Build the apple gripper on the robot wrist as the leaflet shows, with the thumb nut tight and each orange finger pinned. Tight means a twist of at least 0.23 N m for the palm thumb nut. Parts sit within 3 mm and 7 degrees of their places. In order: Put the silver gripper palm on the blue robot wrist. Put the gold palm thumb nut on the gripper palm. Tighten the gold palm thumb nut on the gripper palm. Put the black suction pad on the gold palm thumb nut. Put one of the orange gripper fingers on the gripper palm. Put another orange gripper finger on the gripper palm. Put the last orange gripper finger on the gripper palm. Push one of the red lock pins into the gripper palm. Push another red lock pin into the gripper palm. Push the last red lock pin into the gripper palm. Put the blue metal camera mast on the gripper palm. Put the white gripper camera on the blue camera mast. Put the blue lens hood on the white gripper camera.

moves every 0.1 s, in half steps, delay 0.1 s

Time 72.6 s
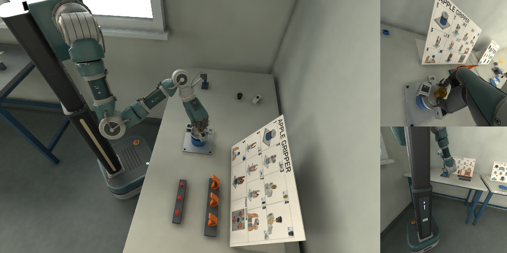C553 R507683392499600500572500431016t516526624i515568625m507545562r490543556l478542551e418662374

R494498500503392500500t501498500i500502500
R496498499503388500500
R497496500501390499500
R499496501501392499500t499499500m500499505r500500503l500500502
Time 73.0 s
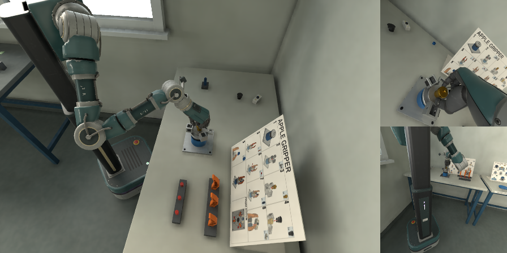C553 R506683391499600499600501504019t517524624i515570625m507545562r490543556l478542551e410646351

R500496503501398499500t499499500m500498507l500500503
R501498501501404499500m500498507r500499503l500499504
R501498501503406500500t499499500m500500506r500497504l501497505e549432466
R500498500503408500500m499500505r500497504
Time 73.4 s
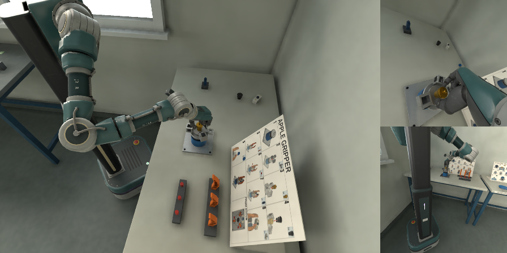C553 R506683391499600499571501570019t516523624i515571625m507543570r490542560l478540556e417626339

R499498501503406500500m500500502r500500502l501499503
R497498503500400500500m500500502r500500502
R499498504500394500500r500500502l500500502
R497498503501394501500r500500502
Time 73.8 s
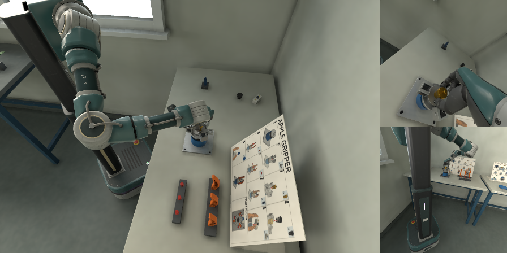C553 R506683392500600499505501600019t516523624i515571625m507543574r490540564l479539559e433620340

R499498501501398501500r500500502
R499496499500404500500
R497494497500408500500
R496496499500404500500
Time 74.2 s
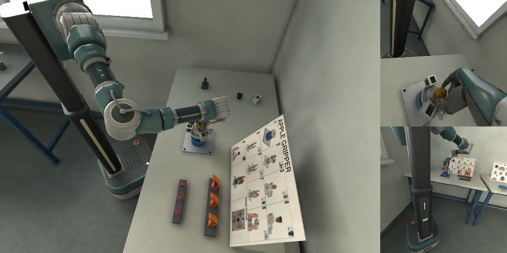C553 R506683391500600500437500578020t515522624i515571625m507543574r490540566l478539560e451617347

R496498502500396500500
R499498504499420501500e542518543
R497498503497464500500
hold
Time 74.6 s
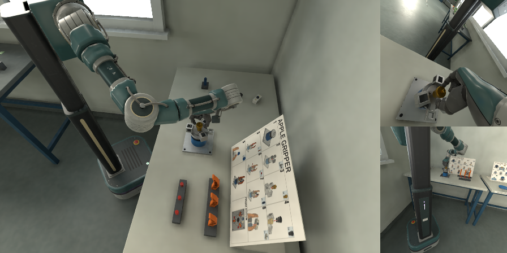C553 R506683392500600500406500534020t515522624i515571625m507543574r490540566l478539560e459621354

hold
Ri500499500
R499500501500506500500t499504500i500495500
R499498501500514500500e501490496
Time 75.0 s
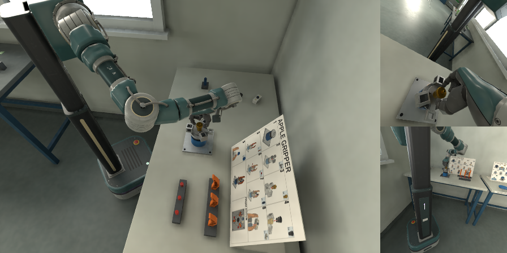C553 R506683391500600500407500536018t515523624i515570625m507543574r490540566l478539560e459621354

R497498500500528500500t500504500i500495500
R497498500500544500500t500503501i500499500
R496500502500562500500t501505499i501492498m500500499l500500499
R496500499500572500500t502514496i502484495m500500497r500500497l501500497
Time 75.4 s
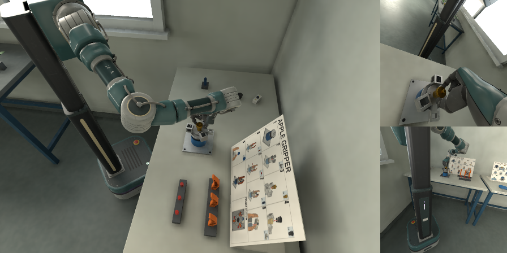C553 R506683392500600500422500563014t514526625i515566626m507543574r490540566l478539560e456616350

R494500500501576499500t503520493i503479493
R496498502501572499500t504520494i503481494m500500497r500500497l501501497
R494498500500566500500t505521494i503481494m500500497r500500497l501500497e454492470
R494498500500562500500m500500497l500500498
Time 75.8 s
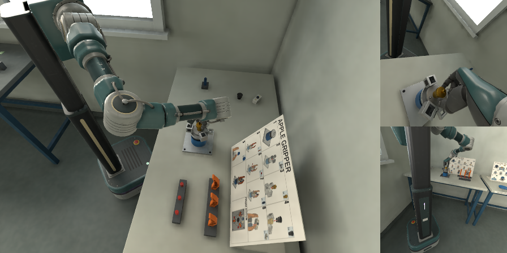C553 R507683392500600500465500594012t513526624i515564625m507543570r490540562l479540556e448609342

R492500500500568500500t505522494m500500497r500500497l500500498
R493500502500590500500t505521494i503482494m500500497r500500497l500500498
R493500499500606500500t506520495i503484495m500500497l500501498
R493500499500604500500t506519495i502485495m500500497r500501498l500501498e411528482
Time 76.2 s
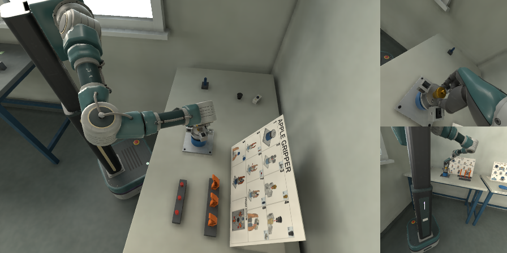C553 R507683391499600500528501596012t512526624i515564625m507543566r490540558l479540553e431614336

R492500500500598500500t506517495i502486495e414556501
R492500503499594499500t507515496i502487496m500501498r499501499l500501499e412596526
R493500505499594499500r499501499l500501499e426604541
R492500506500598500500t507517495i503483495e446596551
